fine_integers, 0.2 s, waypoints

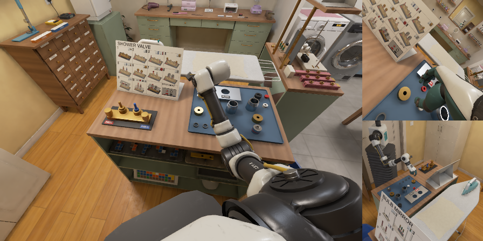R 540 -382 147, -1 0 -100, 94 -35 -1, 37, tips 15 21 124, 24 73 126, 6 73 125, -10 40 66, -21 39 60. Base. Head -25 50. Camera 66 -37 643, 57 -27 -77, -42 -91 0
53954,-38153,14686,-25801,-17878,102,3735,1461,2064,12424,2380,7316,12570,621,7281,12538,-985,3995,6576,-2140,3929,5960,0,0,0,-4366,8733

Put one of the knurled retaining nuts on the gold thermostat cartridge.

54588,-37390,13041,-25637,-18085,100,6519,1461,569,12424,2380,8809,12570,621,8774,12537,-988,3996,6533,-2069,3911,5927,0,1,-1,-4354,8731
